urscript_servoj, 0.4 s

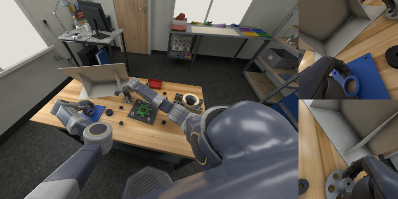R joints 23 47 -53 65 23 -62 21, 651 -159 832, 0 -1 -100, 100 8 0, 25, tips 16 25 124, 24 65 125, 6 65 126, -10 43 56, -22 42 51. L joints -31 64 83 55 -32 -61 -63, 662 123 822, 0 0 -100, -88 47 0, 45, tips 15 -15 124, 23 -74 125, 6 -75 125, -10 -43 56, -22 -42 51. Torso joints 580. Base. Head -30 50. Camera 102 -39 1438, 56 -32 -76, -50 -87 0
servoj([0.4098, 0.8236, -0.9191, 1.1426, 0.3987, -1.0830, 0.3705]) # right
rq_move(187) # right
set_thumb([0.016, 0.025, 0.124]) # right
set_index([0.024, 0.065, 0.125]) # right
set_middle([0.006, 0.065, 0.126]) # right
set_ring([-0.010, 0.043, 0.056]) # right
set_little([-0.022, 0.042, 0.051]) # right
servoj([-0.5466, 1.1226, 1.4409, 0.9607, -0.5502, -1.0575, -1.1030]) # left
rq_move(136) # left
set_thumb([0.015, -0.015, 0.124]) # left
set_index([0.023, -0.074, 0.125]) # left
set_middle([0.006, -0.075, 0.125]) # left
set_ring([-0.010, -0.043, 0.056]) # left
set_little([-0.022, -0.042, 0.051]) # left
set_torso([0.580])
set_base([0.000, 0.000, 0.0000])
set_head([-0.5183, 0.8664])

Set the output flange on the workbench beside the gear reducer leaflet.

servoj([0.4112, 0.8351, -0.9119, 1.1675, 0.4040, -1.1178, 0.3724]) # right
rq_move(146) # right
set_thumb([0.016, 0.016, 0.124]) # right
set_index([0.024, 0.076, 0.125]) # right
set_middle([0.006, 0.077, 0.126]) # right
set_ring([-0.010, 0.042, 0.058]) # right
set_little([-0.022, 0.041, 0.053]) # right
servoj([-0.5471, 1.1230, 1.4405, 0.9623, -0.5509, -1.0590, -1.1027]) # left
rq_move(176) # left
set_thumb([0.017, -0.042, 0.118]) # left
set_index([0.022, -0.060, 0.122]) # left
set_middle([0.006, -0.063, 0.121]) # left
set_ring([-0.010, -0.044, 0.055]) # left
set_little([-0.021, -0.041, 0.052]) # left
set_base([0.000, 0.000, -0.0002])
